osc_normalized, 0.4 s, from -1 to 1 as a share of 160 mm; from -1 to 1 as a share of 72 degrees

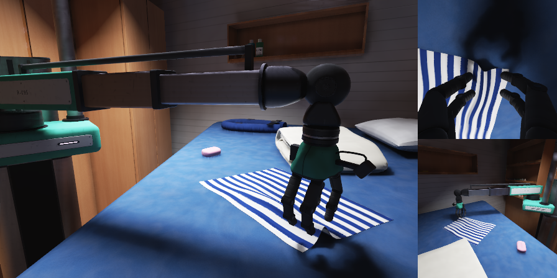R 743 482 46, -5 1 -100, 10 -99 -1, 49, tips 18 -33 146, 18 32 146, -18 32 146, -18 -31 146. Camera 1011 84 298, -82 53 -21, 54 84 -2

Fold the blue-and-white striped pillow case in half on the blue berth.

[0.013, -0.028, 0.010, 0.043, 0.060, 0.360, 0.21, 0.000, -0.008, 0.007, 0.000, 0.017, 0.007, 0.000, 0.015, 0.005, 0.000, -0.015, 0.005]
